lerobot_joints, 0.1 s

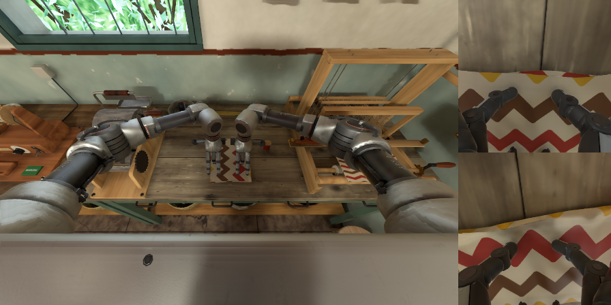R joints 66 20 -87 76 -110 80 59, 537 -63 906, -1 0 -100, -100 2 1, 44, tips 0 -32 145, 23 102 129, 0 30 146, -23 102 129. L joints 63 20 -83 76 -113 83 55, 540 70 907, -2 0 -100, 100 -2 -2, 44, tips 0 32 145, 23 -103 129, 0 -30 146, -23 -103 129. Torso joints 839. Base. Head 0 56. Camera 121 0 1557, 56 0 -83, 0 -100 0
{"right_j1.pos": 65.6, "right_j2.pos": 19.7, "right_j3.pos": -86.9, "right_j4.pos": 76.4, "right_j5.pos": -110.5, "right_j6.pos": 80.0, "right_j7.pos": 58.9, "right_grip.pos": 35, "right_thumb_x.pos": 0.0, "right_thumb_y.pos": -31.7, "right_thumb_z.pos": 144.8, "right_index_x.pos": 23.0, "right_index_y.pos": 102.3, "right_index_z.pos": 128.9, "right_middle_x.pos": 0.0, "right_middle_y.pos": 30.2, "right_middle_z.pos": 146.4, "right_ring_x.pos": -23.0, "right_ring_y.pos": 102.3, "right_ring_z.pos": 129.3, "left_j1.pos": 63.3, "left_j2.pos": 20.1, "left_j3.pos": -82.9, "left_j4.pos": 76.4, "left_j5.pos": -113.1, "left_j6.pos": 82.5, "left_j7.pos": 55.3, "left_grip.pos": 35, "left_thumb_x.pos": 0.0, "left_thumb_y.pos": 31.6, "left_thumb_z.pos": 145.0, "left_index_x.pos": 23.0, "left_index_y.pos": -102.8, "left_index_z.pos": 128.9, "left_middle_x.pos": 0.0, "left_middle_y.pos": -30.4, "left_middle_z.pos": 146.4, "left_ring_x.pos": -23.0, "left_ring_y.pos": -102.6, "left_ring_z.pos": 129.2, "t1.pos": 838.8, "forward.pos": 0.0, "left.pos": 0.0, "turn_left.pos": 0.0, "pan.pos": 0.0, "tilt.pos": 56.0}

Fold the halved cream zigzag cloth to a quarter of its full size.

{"right_j1.pos": 65.2, "right_j2.pos": 19.4, "right_j3.pos": -87.0, "right_j4.pos": 75.5, "right_j5.pos": -110.6, "right_j6.pos": 79.5, "right_j7.pos": 58.5, "right_grip.pos": 35, "right_thumb_x.pos": 0.0, "right_thumb_y.pos": -31.9, "right_thumb_z.pos": 144.8, "right_index_x.pos": 23.0, "right_index_y.pos": 102.3, "right_index_z.pos": 128.7, "right_middle_x.pos": 0.0, "right_middle_y.pos": 30.3, "right_middle_z.pos": 146.4, "right_ring_x.pos": -23.0, "right_ring_y.pos": 102.9, "right_ring_z.pos": 129.5, "left_j1.pos": 63.0, "left_j2.pos": 20.0, "left_j3.pos": -83.0, "left_j4.pos": 76.0, "left_j5.pos": -113.3, "left_j6.pos": 82.1, "left_j7.pos": 55.1, "left_grip.pos": 35, "left_thumb_x.pos": 0.0, "left_thumb_y.pos": 31.5, "left_thumb_z.pos": 144.9, "left_index_x.pos": 23.0, "left_index_y.pos": -101.9, "left_index_z.pos": 129.3, "left_middle_x.pos": 0.0, "left_middle_y.pos": -30.3, "left_middle_z.pos": 146.8, "left_ring_x.pos": -23.0, "left_ring_y.pos": -102.8, "left_ring_z.pos": 129.5, "t1.pos": 838.8, "forward.pos": 0.0, "left.pos": 0.1, "turn_left.pos": 0.0, "pan.pos": 0.0, "tilt.pos": 56.0}
